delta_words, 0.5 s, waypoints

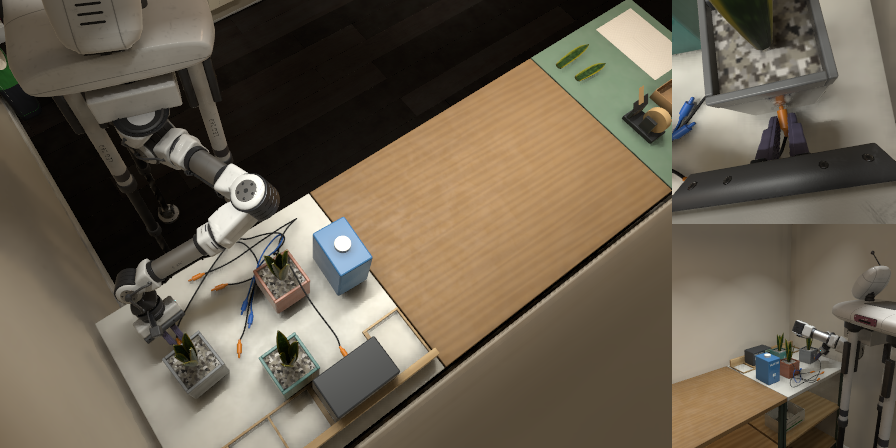R -353 1417 313, 36 85 -39, -74 1 -67, 12. Base. Camera 1465, 3 91 42, 100 -4 0

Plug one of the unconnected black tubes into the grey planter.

R right 2 down 4 near 6 tipaway 9 tipright 11 close 12 B500500500
